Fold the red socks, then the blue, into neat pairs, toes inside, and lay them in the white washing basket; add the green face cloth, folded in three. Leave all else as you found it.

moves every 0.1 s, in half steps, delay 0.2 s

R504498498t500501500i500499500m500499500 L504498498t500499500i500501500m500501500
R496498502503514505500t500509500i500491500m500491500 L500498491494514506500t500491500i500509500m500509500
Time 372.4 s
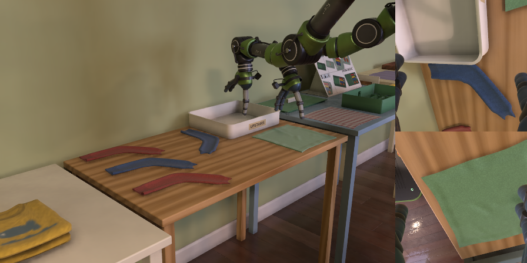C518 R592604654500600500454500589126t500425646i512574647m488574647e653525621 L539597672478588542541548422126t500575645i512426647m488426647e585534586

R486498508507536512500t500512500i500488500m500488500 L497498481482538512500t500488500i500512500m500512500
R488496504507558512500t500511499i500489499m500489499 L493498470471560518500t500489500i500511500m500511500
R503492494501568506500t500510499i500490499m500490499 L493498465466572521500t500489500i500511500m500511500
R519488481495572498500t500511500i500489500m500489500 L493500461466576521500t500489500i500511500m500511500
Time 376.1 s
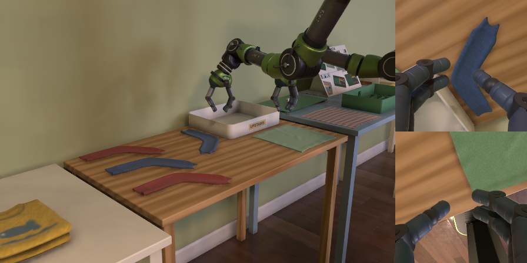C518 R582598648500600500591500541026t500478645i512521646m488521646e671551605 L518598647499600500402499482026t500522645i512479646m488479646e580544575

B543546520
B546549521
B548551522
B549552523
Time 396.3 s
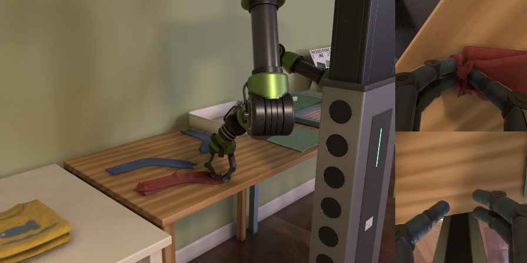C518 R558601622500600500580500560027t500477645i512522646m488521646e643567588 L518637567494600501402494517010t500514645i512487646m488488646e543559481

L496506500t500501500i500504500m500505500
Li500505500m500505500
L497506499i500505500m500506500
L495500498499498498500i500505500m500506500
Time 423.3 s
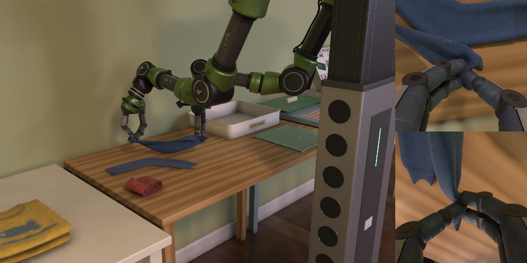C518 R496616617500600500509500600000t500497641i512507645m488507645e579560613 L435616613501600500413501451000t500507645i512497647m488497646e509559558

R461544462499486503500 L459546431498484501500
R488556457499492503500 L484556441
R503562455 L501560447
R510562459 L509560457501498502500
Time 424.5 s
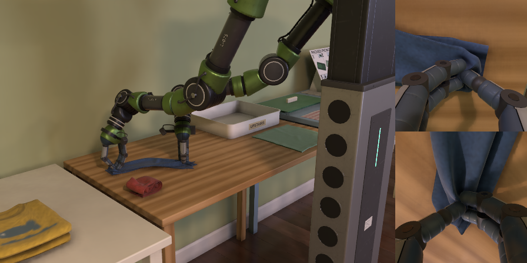C518 R486636602500600500496500600000t500497641i512507645m488507645e567554609 L425636591500600500421500439000t500507645i512497647m488497646e507560551

hold
hold
R503498501
R504498503
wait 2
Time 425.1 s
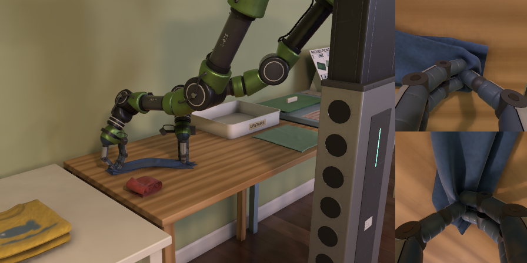C518 R486636602500600500496500600000t500497641i512507645m488507645e567554609 L425636591500600500421500439000t500507645i512497647m488497646e507560551

hold
R504498500t500514493 L499500498t500477487i500518490m500517491
R506496499t500504497i500495497m500495497 L495498496t500488492i500508494m500507495
R508494498t500490503i500507501m500507501 L494496492t500505499i500491499m500491500
R508488498t500482504i500514502m500514502 L494488492t500515501i500483500m500483501
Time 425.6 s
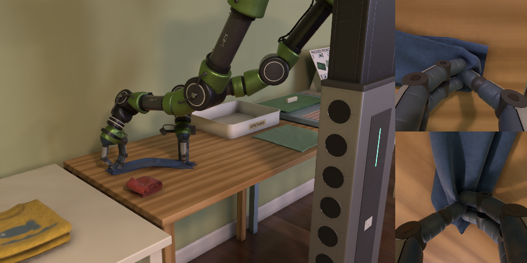C518 R486636602500600500496500600000t500496641i512507645m488507645e567554609 L424636591500600500421500439000t500507645i512497646m488497646e506560551

R506472499t500481504i500515502m500515502 L494470494t500517502i500482501m500482501
R507452501t500488502i500509501m500509501 L500452496
R514436509500508500500t500496501 L518442499500508500500t500504500i500495500m500495500
R528428519500518500500 L544440506500518500500i500499500
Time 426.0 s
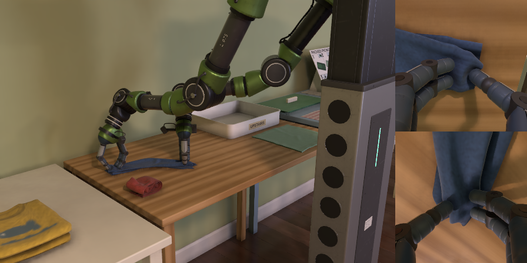C518 R487633602500600500496500600026t500478645i512521646m488521647e569556609 L423633590500600500421500439025t500522645i512480646m488480646e506561551

R548430535500534500500 L584454512501532502500t500499500
R568434550500546500500 L617466519499546503500
R581440561500556500500 L641480522499556503500
R586442567500562500500 L654486524499562503500
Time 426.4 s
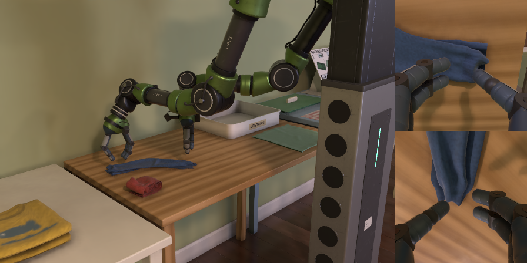C518 R492622607500600500511500599027t500477646i512521646m488521646e580561610 L433625591499600500413499451027t500522645i512479646m488478646e517565545

R589444568502564499500 L655490523499564503500
R589444568501566497500 L655490523500564504500
R589444568501566497500 L655490523499564503500
R587444569500566500500 L657490522501564502500
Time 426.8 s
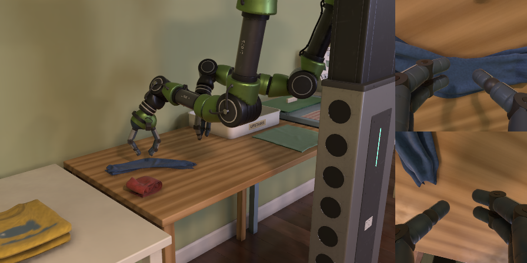C518 R506613618500600500544500590027t500478646i512521646m488521646e597567609 L458623595497600500401497484027t500522645i512479646m488478646e534570533

R587444569500564500500 L657490522499564503500
R584448564500560500500 L650490522499560503500
R561462547502544499500 L609494516501544502500
hold
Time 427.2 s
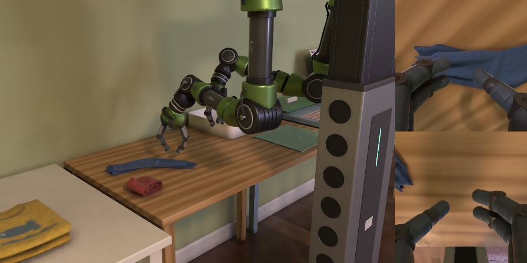C518 R520604629499600499573501568027t500478646i512521646m488521646e610570607 L483622599495600501402495520027t500522645i512479646m488478646e544570519

hold
hold
hold
R502498499500500500500 L502498499
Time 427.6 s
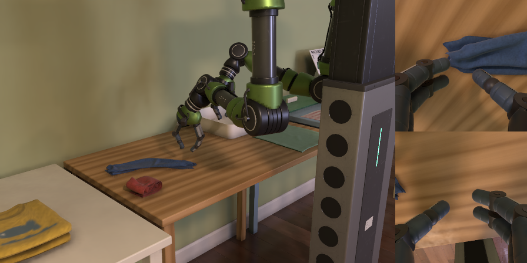C518 R524601632500600500580500560027t500478646i512521646m488521646e613570606 L490621600495600502405494530027t500522645i512479646m488478646e545570515

hold
R504498498
L504498500
hold
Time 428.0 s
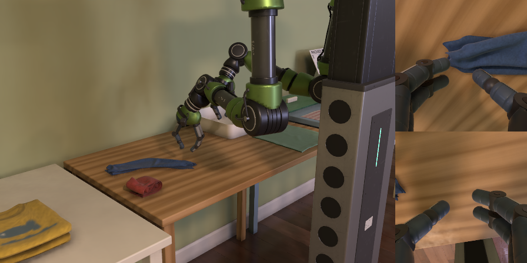C518 R524601632500600500580500560027t500478646i512521646m488521646e613570606 L490621600495600502405495530027t500522645i512479646m488478646e545570515

hold
L502498499
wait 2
L501522497t500505500i500495500m500495500
L501544497
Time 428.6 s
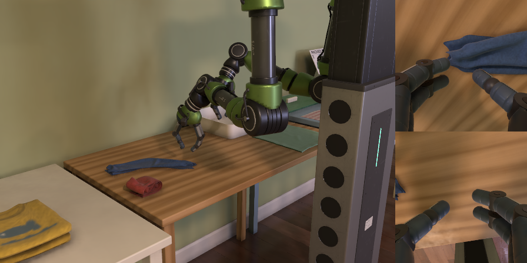C518 R524601632500600500580500560027t500478646i512521646m488521646e613570606 L490621600495600502405495530027t500522645i512479646m488478646e545570515

L501560497
L501562497t500502500
L501554497
L502546499500502500500
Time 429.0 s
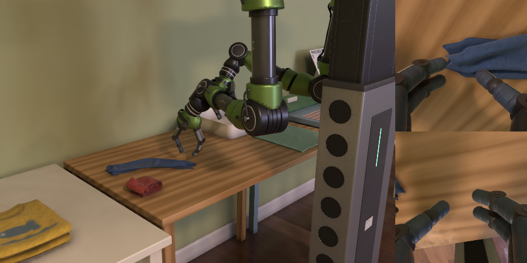C518 R524601632500600500580500560027t500478646i512521646m488521646e613570606 L490628600495600502405495530036t500527645i512474646m488474646e545570515

L502538499
L502534499
L502524499500500500500
hold
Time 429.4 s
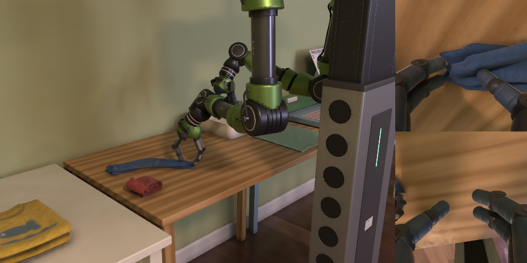C518 R524601632500600500580500560027t500478646i512521646m488521646e613570606 L490636600495600502405495530037t500528645i512474646m488473646e545570516

hold
Li500499501
hold
hold
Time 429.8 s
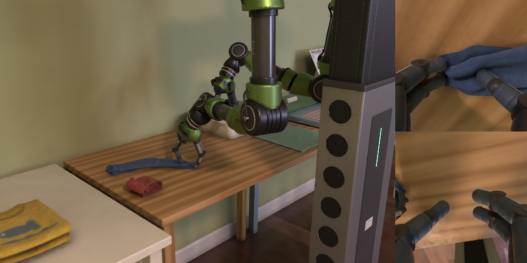C518 R524601632500600500580500560027t500478646i512521646m488521646e613570606 L490637600495600501405495530036t500527645i512474646m488474646e545570516

L499506498t500496500i500503501m500504500
hold
L497506499t500496500i500504501m500504500
L497506499t500496500i500504500m500504500
L497506499t500496500i500504500m500504500
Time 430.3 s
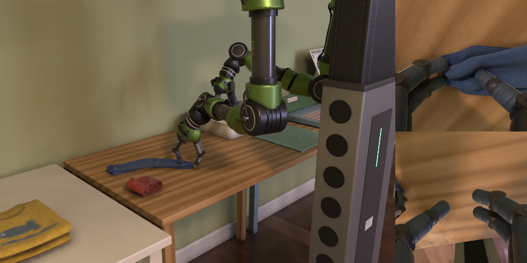C518 R524601632500600500580500560027t500478646i512521646m488521646e613570606 L490637600495600502405495530031t500525645i512476646m488477646e545570516

L497506499t500496500m500504500
L497506499t500496500i500503501m500504500
L497506499t500496500i500503501m500504500
L497506499t500496501i500503501m500504501
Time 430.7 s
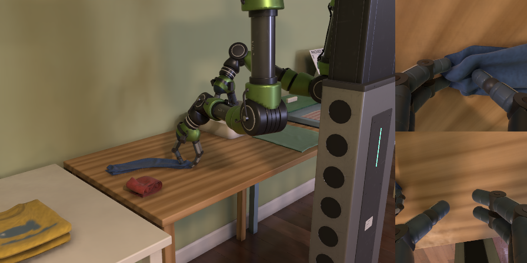C518 R524601632500600500580500560027t500478646i512521646m488521646e613570606 L489637601495600502405495530023t500521645i512481646m488481646e545570517

L497506499t500496500i500504500m500504500
L496506497t500495500i500504500m500505500
L496506497t500495500i500504500m500506500
Lt500501500i500504500m500505500
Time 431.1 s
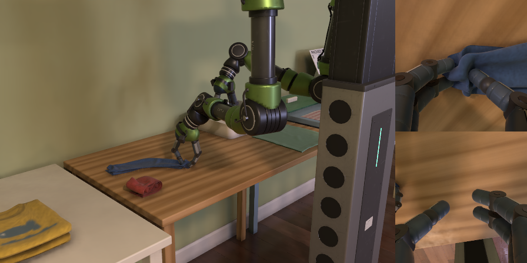C518 R524601632500600500580500560027t500478646i512521646m488521646e613570606 L488637601495600502405494530014t500517645i512485646m488486647e545570517

L499506498t500502500i500504500m500506499
L499506498i500504500m500506499
L497506499i500504501m500506500
Li500504501m500505500
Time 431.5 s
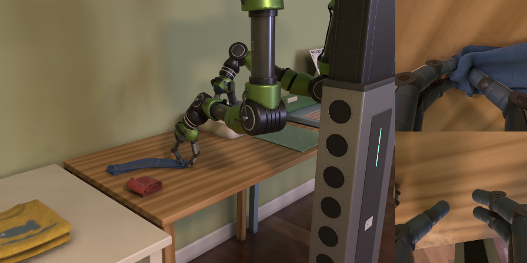C518 R524601632500600500580500560027t500478646i512521646m488521646e613570606 L487637601495600502405494530008t500516645i512489646m488492647e544570518

L497502499i500504501m500505500
L494490497500496500500i500505500m500506499
L487474498500492500500i500505500
L474456498499484498500i500506500
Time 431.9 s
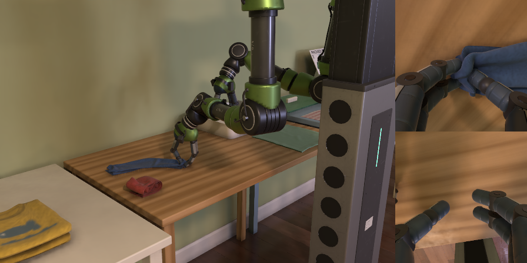C518 R524601632500600500580500560027t500478646i512521646m488521646e613570606 L487637601495600502405495530005t500517645i512494647m488496647e544570518

L462440500501478497500t500495499i500504498m500504498
L451436501501470497500t500485494i500510494m500511494
L442436502501464497500t500477489i500516490m500518490
L433444502501460497500t500476488i500516491m500519489
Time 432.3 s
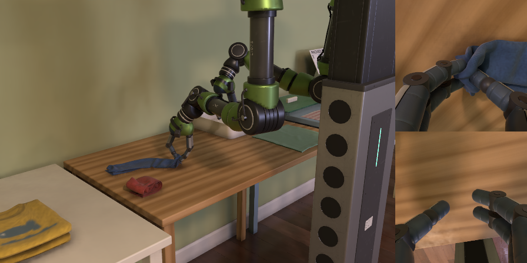C518 R524601632500600500580500560027t500478646i512521646m488521646e613570606 L481629601496600501402496519000t500516645i512499645m488499646e543570521

L428452502499456498500t500478489
L423466500499452498500
L420478502499450498500
L417494502499450498500
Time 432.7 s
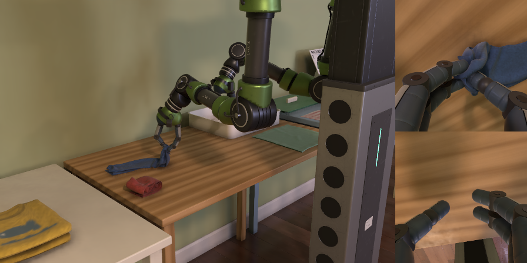C518 R524601632500600500580500560027t500478646i512521646m488521646e613570606 L470621602497600501400497496000t500514644i512500645m488499646e538570530

L417506502501450497500
L419522501499452498500
L426534501499454498500
L435544501499460498500
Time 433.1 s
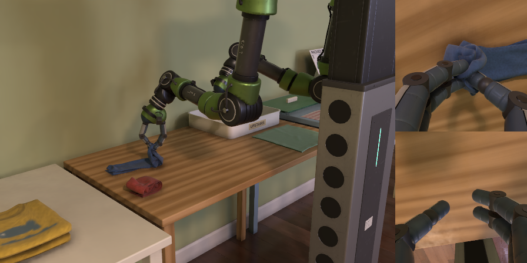C518 R524601632500600500580500560027t500478646i512521646m488521646e613570606 L456622602499600501405499468000t500514644i512500645m488499646e529569540

L445548500499466498500
L461548498500476500500
L473542501500484500500
L487528500
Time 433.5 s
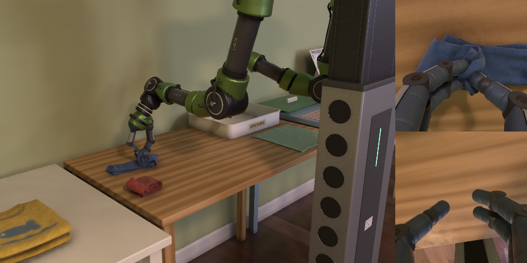C518 R524601632500600500580500560027t500478646i512521646m488521646e613570606 L446629602500600500414500449000t500514644i512500645m488499646e520566548

hold
hold
L502500499501498502500
hold
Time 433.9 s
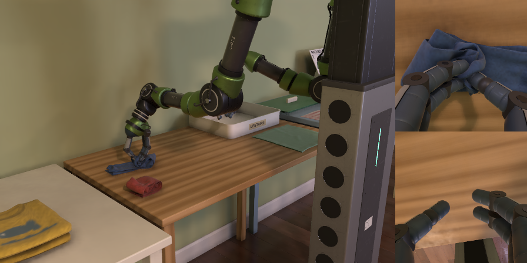C518 R524601632500600500580500560027t500478646i512521646m488521646e613570606 L445633602500600500415500447000t500514644i512500645m488499646e518565550

hold
hold
L497498495t500481491i500511494m500515492
L494498492t500493496i500497498m500500497
L490494490t500507500i500481501m500482500
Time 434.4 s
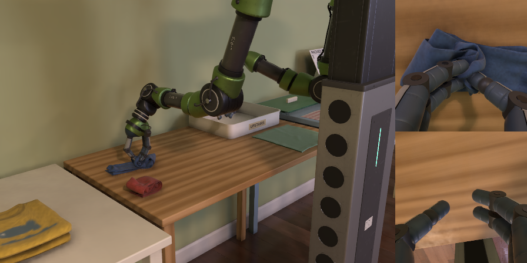C518 R524601632500600500580500560027t500478646i512521646m488521646e613570606 L444633602500600500416500446000t500514644i512500645m488499646e518565549

L487490489t500513502i500476502m500482500
L490474490t500515503i500476502m500477501
L494458494t500508502i500488501m500487501
L513446507498498501500i500496500m500494500
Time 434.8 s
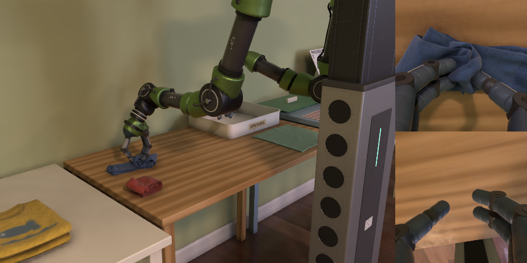C518 R524601632500600500580500560027t500478646i512521646m488521646e613570606 L442632601500600500416500446028t500524645i512478646m488481646e518565549

L535444522496496502500m500499500
L567454548494494506500t500499500i500501500
L590466565495492507500
L578480556495492507500
